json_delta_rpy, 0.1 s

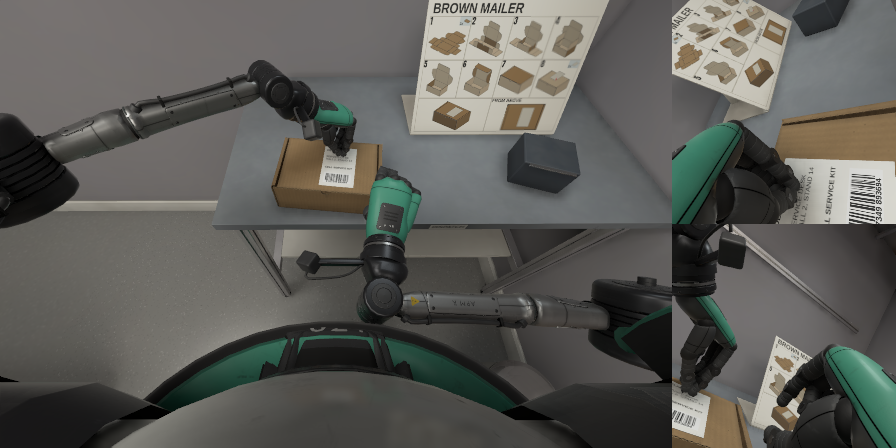R 383 -78 144, 79 -9 -61, 58 -21 79, 10, tips 15 29 125, 15 65 125, 7 43 74, -10 40 66, -21 40 59. L 526 -9 94, 5 -8 -100, -49 87 -9, 0, tips 14 -44 123, 21 -52 126, 4 -49 125, -12 -51 122, -28 -53 109. Base. Head 0 57. Camera 91 0 514, 50 0 -87, 0 -100 0

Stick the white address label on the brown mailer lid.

{"left": {"position": {"x": -14.8, "y": 1.3, "z": 1.0}}}
